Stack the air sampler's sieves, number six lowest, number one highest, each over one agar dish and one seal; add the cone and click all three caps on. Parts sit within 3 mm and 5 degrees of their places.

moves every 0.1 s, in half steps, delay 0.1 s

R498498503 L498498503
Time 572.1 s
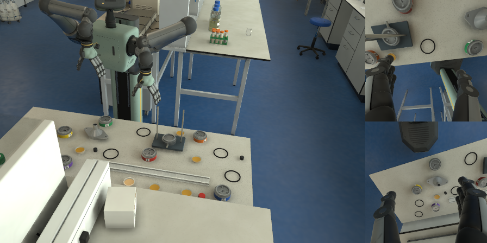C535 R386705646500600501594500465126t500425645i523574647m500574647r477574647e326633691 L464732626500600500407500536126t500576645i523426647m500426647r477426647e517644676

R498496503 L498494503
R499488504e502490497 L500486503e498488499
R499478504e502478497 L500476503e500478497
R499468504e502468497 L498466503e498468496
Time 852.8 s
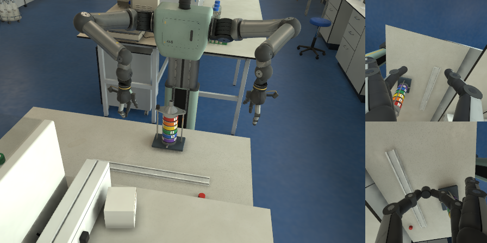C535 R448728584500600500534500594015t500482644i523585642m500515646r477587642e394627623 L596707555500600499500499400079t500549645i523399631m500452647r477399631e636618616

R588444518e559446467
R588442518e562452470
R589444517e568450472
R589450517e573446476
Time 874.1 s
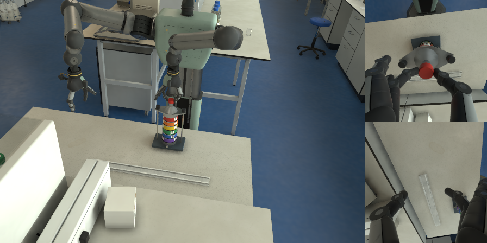C535 R391707564500600500534500594079t500451645i523602629m500547647r477601631e376619634 L500718600499600500594501466025t500522644i523422645m500479646r477421645e552615557

L504512501
L504514501
L502498501
L503496500
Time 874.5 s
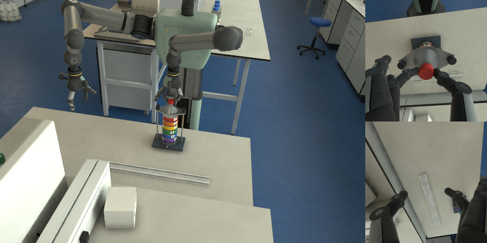C535 R392707564500600500534500594079t500451645i523602629m500547647r477601631e376619634 L500719600499600500594501466025t500522644i523422645m500479646r477421645e552615557

hold
hold
hold
hold
L503498502
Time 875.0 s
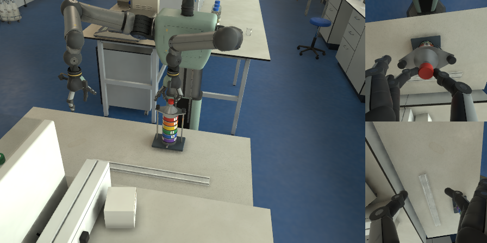C535 R391707564500600500534500594079t500451645i523602629m500547647r477601631e376619634 L500718600499600500594501466025t500522644i523422645m500479646r477421645e552615557

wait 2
Lt500480492m500532485
Lt500493498m500512497
Lt500501500m500500501
Lm500499500
hold
Lt500501500m500500499
Lt500503500m500498499
Lt500508500i500492496m500494499r500492496
Lt500509500i500484491m500491500r500486492
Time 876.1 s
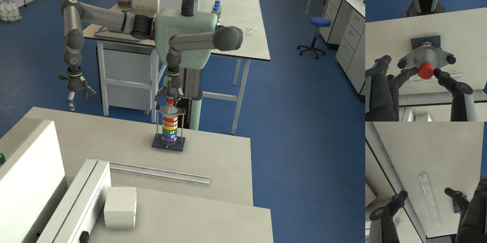C535 R391707564500600500534500594079t500451645i523602629m500547647r477601631e376619634 L500718600499600500594501466032t500526644i523422645m500475646r477421645e552615557

Lt500506500i500484490m500494500r500486492
Li500485490r500488492
Lr500491493
Li500493495
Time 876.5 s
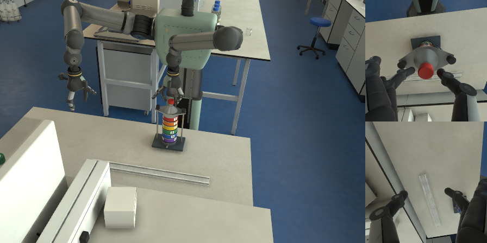C535 R391707564500600500534500594079t500451645i523602629m500547647r477601631e376619634 L500718600499600500594501466046t500532644i523403634m500469646r477405635e552615557

Li500496497r500496497
Lr500493494
Lr500496497
L503496500t500503500m500498500r500497497
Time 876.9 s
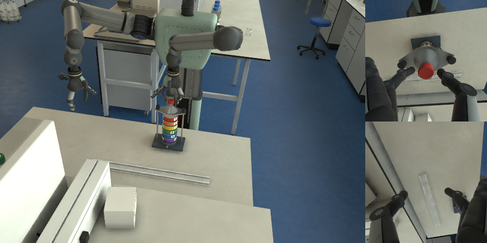C535 R391707564500600500534500594079t500451645i523602629m500547647r477601631e376619634 L500718600499600500594501466046t500532644i523398630m500469646r477399631e552615557

L504478498498500499500t500506500i500499499m500494500
L506458492t500509500m500491500
L510444477500496500500t500511500m500489500
L517438460500492500500t500513500m500489500
